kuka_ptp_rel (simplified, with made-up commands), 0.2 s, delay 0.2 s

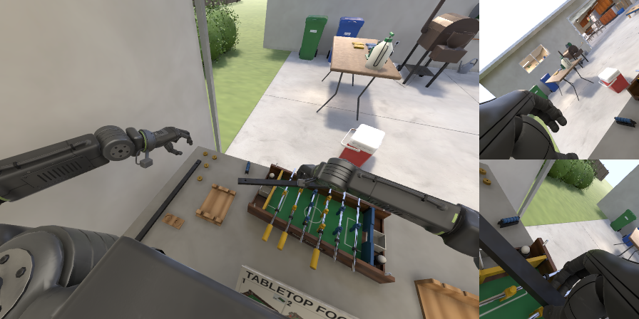R joints 73 38 -92 108 44 -61 59, 522 -66 172, -3 0 -100, 93 38 -3, 17, tips 13 24 104, 20 54 105, 5 54 105, -8 34 48, -18 34 44. L joints 101 107 -112 129 74 -23 7, 432 358 290, 38 -14 -91, -86 32 -41, 35, tips 13 -16 104, 20 -63 106, 5 -63 105, -8 -33 56, -18 -33 50. Torso joints 793. Base. Camera 126 30 681, 62 24 -75, 36 -93 0

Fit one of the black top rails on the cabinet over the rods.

R: PTP_REL {A1 0.53, A2 -0.66, A3 0.69, A4 -6.13, A5 0.35, A6 -1.43, A7 3.13}
R: GRIP(2.5)
L: GRIP(34.8)
